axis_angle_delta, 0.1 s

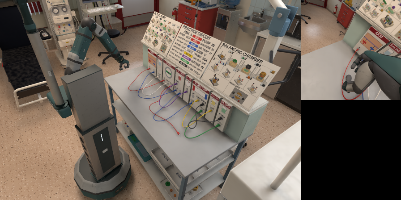R 187 -503 1027, 14 6 -99, -1 -100 -6, 14, tips 18 26 106, 17 67 108, 7 44 74. Base. Camera -1145 397 1978, 56 -52 -64, -68 -73 0

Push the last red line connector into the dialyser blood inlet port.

position: -0.1 0.0 0.1; thumb: 0.0 0.0 0.0; index: 0.0 0.0 0.0; middle: 0.0 0.0 0.0
base: -1.0 0.0 -0.2
